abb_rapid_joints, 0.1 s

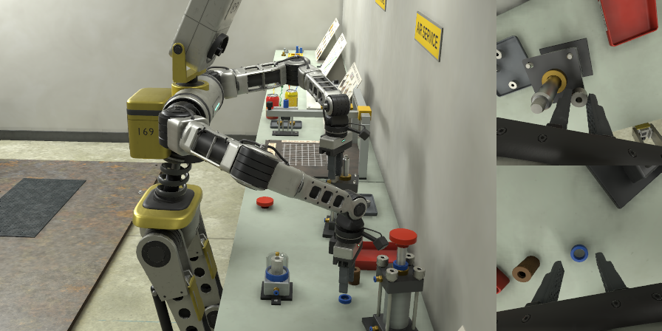R joints 88 48 -117 85 -89 61 -127, 476 -295 54, 0 0 -100, -28 -96 0, 50. L joints 98 28 -102 97 -84 81 -144, 448 87 196, 0 0 -100, -52 -85 0, 24. Torso joints 462. Base. Camera 388 -1694 865, -10 93 -34, 99 11 0
T_ROB_R: MoveAbsJ [87.9,48.2,-116.8,85.3,-89.0,61.4,-126.6], vmax, fine, tool0;
T_ROB_R: g_MoveTo 49.8;
T_ROB_L: MoveAbsJ [97.9,27.7,-102.2,96.6,-84.1,80.8,-143.7], vmax, fine, tool0;
T_ROB_L: g_MoveTo 23.7;
Set_torso [462.1];
Set_base [0.0,0.0,0.0];

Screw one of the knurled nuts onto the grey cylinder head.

T_ROB_L: MoveAbsJ [97.9,27.8,-102.2,96.8,-84.1,80.8,-143.5], vmax, fine, tool0;
T_ROB_L: g_MoveTo 33.7;
